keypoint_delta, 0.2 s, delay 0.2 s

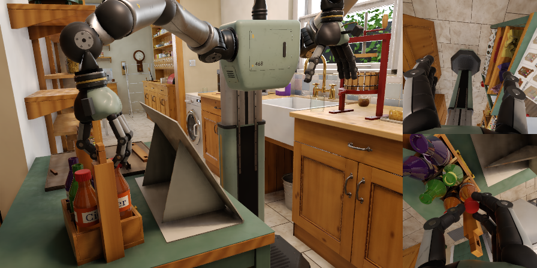R -199 182 593, 12 99 1, 99 -12 2, 24, tips 0 -18 143, 23 12 147, 0 24 150, -23 11 147. L 372 52 887, 0 100 0, -93 0 -37, 126, tips 0 76 145, 23 -74 147, 0 -74 147, -23 -74 147. Base. Camera 1227, -1 23 97, 100 5 0

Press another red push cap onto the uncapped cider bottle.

R500501500515499501486502501t500504499i500500501m500488497r500500500 L500500501 B500500500
